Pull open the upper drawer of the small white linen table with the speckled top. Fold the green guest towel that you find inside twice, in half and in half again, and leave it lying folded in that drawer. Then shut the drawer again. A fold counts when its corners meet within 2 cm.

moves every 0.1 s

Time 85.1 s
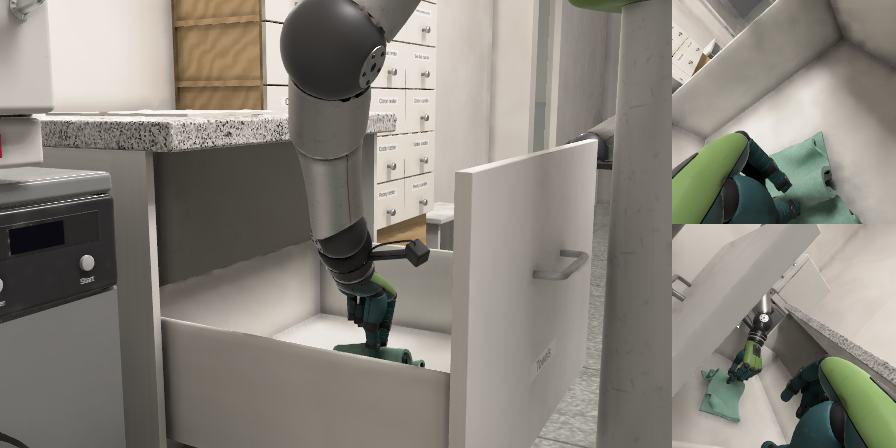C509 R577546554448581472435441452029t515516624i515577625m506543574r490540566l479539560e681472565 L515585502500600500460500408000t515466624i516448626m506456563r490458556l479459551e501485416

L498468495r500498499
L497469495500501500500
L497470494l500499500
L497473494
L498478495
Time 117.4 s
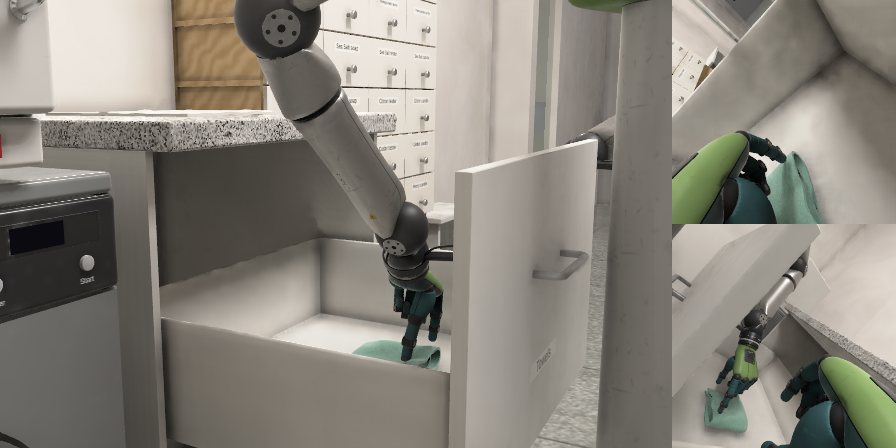C509 R577546554448581472435441452029t515516624i515577625m506543574r490540566l479539560e681472565 L532588513492599506460502408059t510503624i521403626m507456569r491459561l478460555e486475453

Li501487496
hold
hold
Li500495498
hold
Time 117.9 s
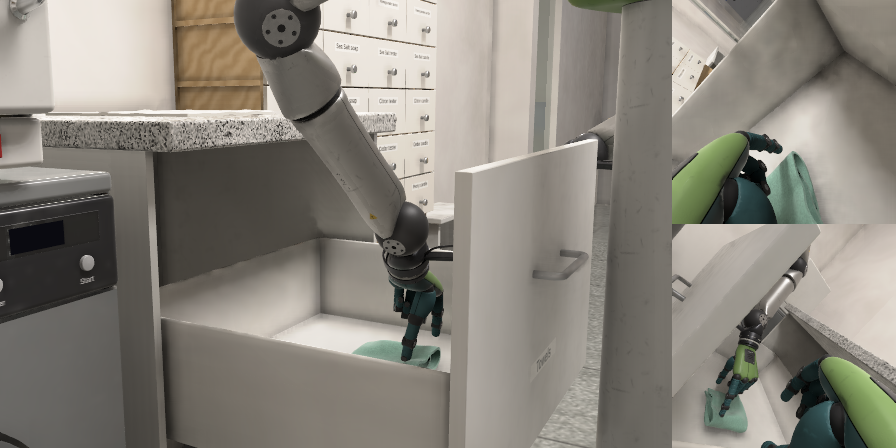C509 R577546554448581472435441452029t515516624i515577625m506543574r490540566l479539560e681472565 L532588513492599506460502408066t510503624i522389622m507456569r491459561l478460555e486475453

hold
Li500499500
Li500499500
hold
hold
L500505499499499500500
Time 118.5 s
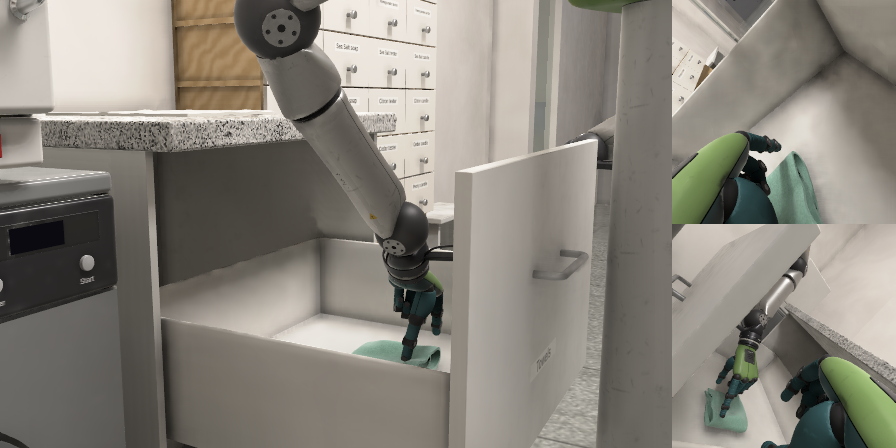C509 R577546554448581472435441452029t515516624i515577625m506543574r490540566l479539560e681472565 L532588513492599505461502408066t510503624i522387621m507456569r491459561l478460555e486475453

L499509499497498501500
L499511499496498501500
L498511500497498501500
L500511499498499500500
L500511498
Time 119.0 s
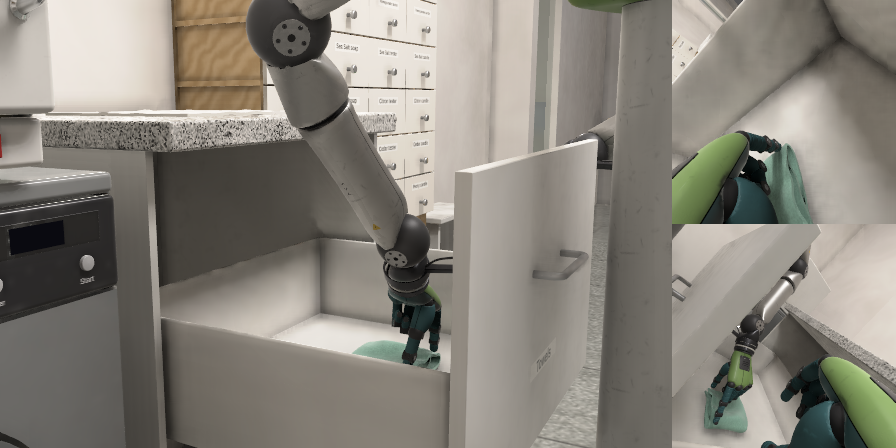C509 R577546554448581472435441452029t515516624i515577625m506543574r490540566l479539560e681472565 L532594513491600500463497407066t510503624i522387621m507456569r491459561l478460555e488477457

L500510499
L500509499
hold
L500502500
hold
hold
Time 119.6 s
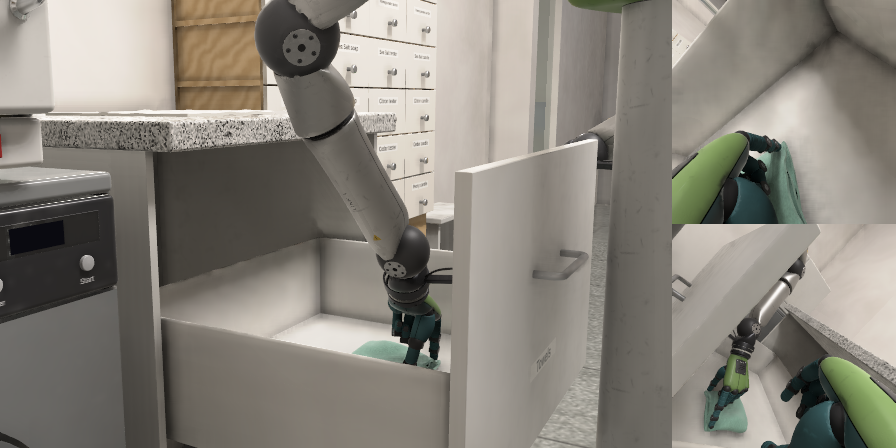C509 R577546554448581472435441452029t515516624i515577625m506543574r490540566l479539560e681472565 L531597512491600500463497407066t510503624i522387621m507456569r491459561l478460555e491479456

Lt502490500
Lt503484500
Lt503485500
hold
hold
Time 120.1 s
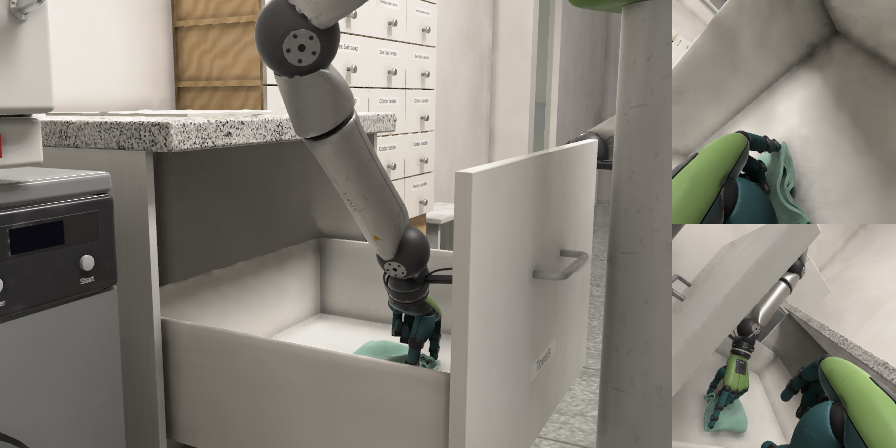C509 R577546554448581472435441452029t515516624i515577625m506543574r490540566l479539560e681472565 L531597512491600500463497407051t513488624i522387621m507456569r491459561l478460555e491480456

hold
hold
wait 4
L500497500
L499493500501499500500
L499490501502499499500
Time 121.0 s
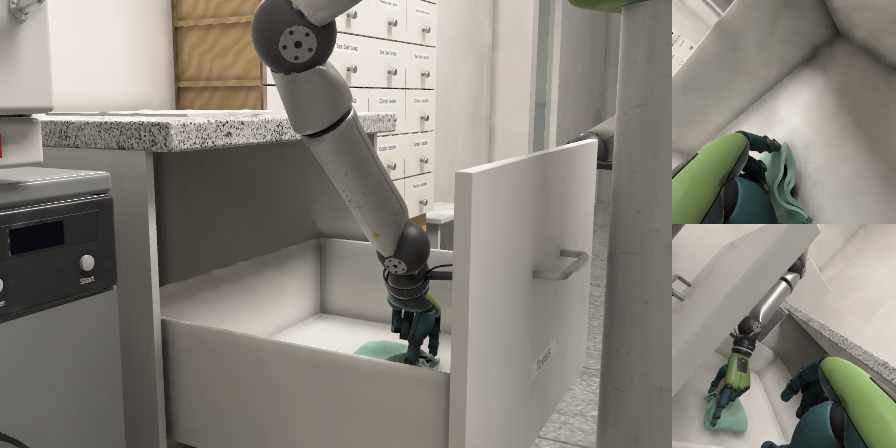C509 R577546554448581472435441452029t515516624i515577625m506543574r490540566l479539560e681472565 L531595512491600501464498407050t513487624i522387621m507456569r491459561l478460555e490479455

L499488501502500499500
L499487501502501499500
L499488500502500499500
L499488500502500499500
L499489500502500499500
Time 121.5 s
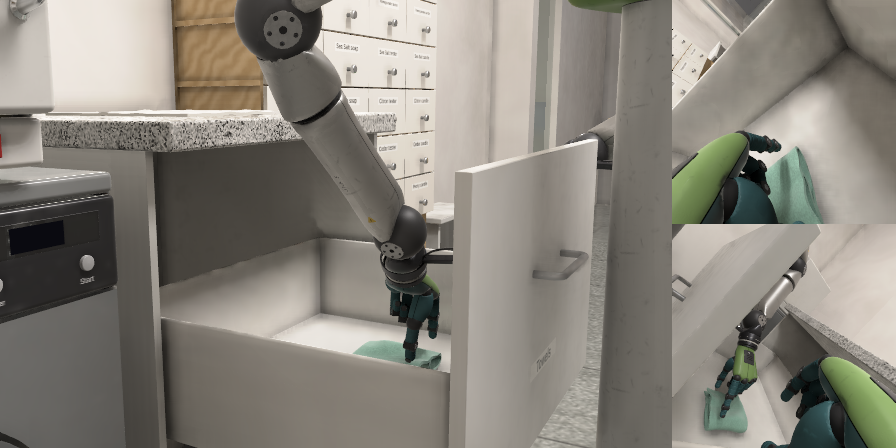C509 R577546554448581472435441452029t515516624i515577625m506543574r490540566l479539560e681472565 L531588513493600505464502407050t513486624i522387621m507456569r491459561l478460555e486475452

L499494500
L500498500501500500500
hold
hold
L499499503505501504500
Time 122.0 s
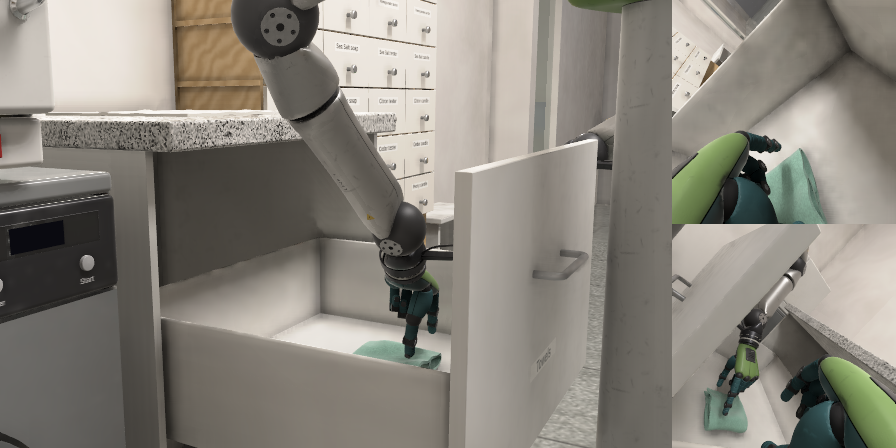C509 R577546554448581472435441452029t515516624i515577625m506543574r490540566l479539560e681472565 L531587513493600506464503407050t513486624i522387621m507456569r491459561l478460555e485474451

L499499506510503509500
L500500507512504511500
L499500508513504512500
L499500508513503512500
L499501507513503512500
